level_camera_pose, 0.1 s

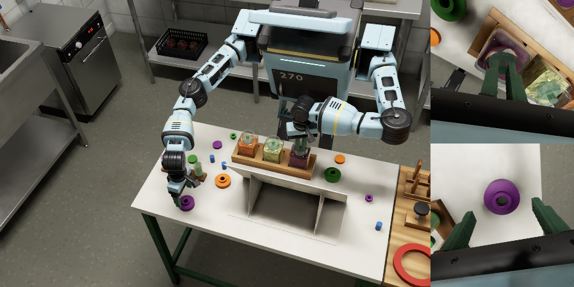R -271 1339 942, 0 100 0, -38 0 -93, 87. L 197 1276 1091, 0 100 0, -100 0 -1, 13. Base. Camera 1410, -8 74 66, 99 11 0
R432835486500600500462500407087 L549819523500600500400500499013 B500500500

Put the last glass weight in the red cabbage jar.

R432835485 L549819523500600500400500499028
